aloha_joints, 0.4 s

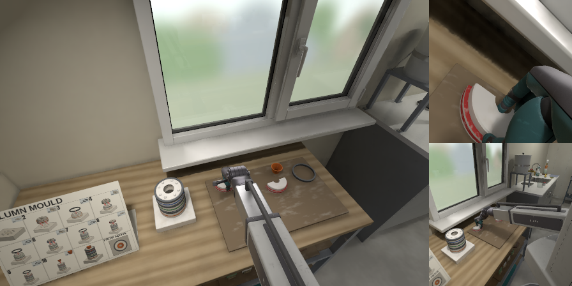R joints -34 75 126 -1 -39 1, 621 402 44, 0 -1 -100, 83 56 0, 13, tips 15 23 122, 16 67 123, 6 34 82, -8 30 75, -17 31 65. Torso joints 717. Base. Camera 30 206 883, 68 30 -68, 40 -92 0
[-0.593, 1.317, 0.126, -0.013, -0.673, 0.009, 0.14, 0.015, 0.023, 0.122, 0.016, 0.067, 0.123, 0.006, 0.034, 0.082, -0.008, 0.030, 0.075, -0.017, 0.031, 0.065, 0.717, 0.000, 0.000, 0.000]

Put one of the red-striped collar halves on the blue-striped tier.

[-0.593, 1.353, 0.121, -0.013, -0.708, 0.008, 0.00, 0.016, 0.034, 0.119, 0.016, 0.057, 0.121, 0.007, 0.032, 0.076, -0.008, 0.029, 0.068, -0.016, 0.030, 0.060, 0.717, 0.000, 0.000, 0.000]
